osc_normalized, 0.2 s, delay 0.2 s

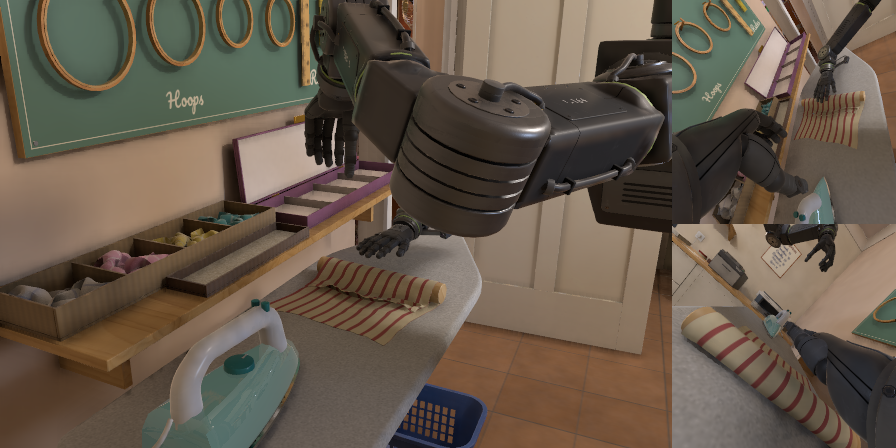R 495 -87 911, 2 55 -83, 4 83 55, 25, tips 47 87 62, 23 121 81, 4 129 86, -14 121 82, -34 103 71. L 420 233 1205, 0 0 -100, -70 71 0, 60, tips 13 -3 105, 18 -76 106, 3 -76 105, -11 -76 102, -24 -78 91. Base. Camera 37 911 1366, 48 -82 -30, -87 -50 0

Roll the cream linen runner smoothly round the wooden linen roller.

[-0.001, 0.003, -0.053, 0.000, 0.000, 0.000, 0.38, 0.000, 0.000, 0.000, 0.000, 0.000, 0.000, 0.000, 0.000, 0.000, 0.000, 0.000, 0.000, 0.000, 0.000, 0.000, 0.000, 0.000, 0.000, 0.000, 0.000, 0.000, -0.50, 0.000, 0.000, 0.000, 0.000, 0.000, 0.000, 0.000, 0.000, 0.000, 0.000, 0.000, 0.000, 0.000, 0.000, 0.000, 0.000, 0.000, 0.000]
